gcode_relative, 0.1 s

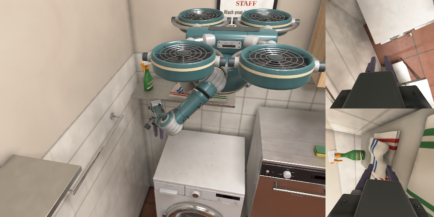R 167 -396 1365, 83 -9 -54, -55 0 -84, 42. L 298 93 1292, 6 -18 -98, -95 30 -11, 24. Camera -40 1141 2225, 23 -79 -56, -97 -25 -5

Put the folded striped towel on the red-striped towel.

T1 G91 G1 X3.0 Y-0.1 Z2.4 A-0.3 B1.8 C0.5 S41.9
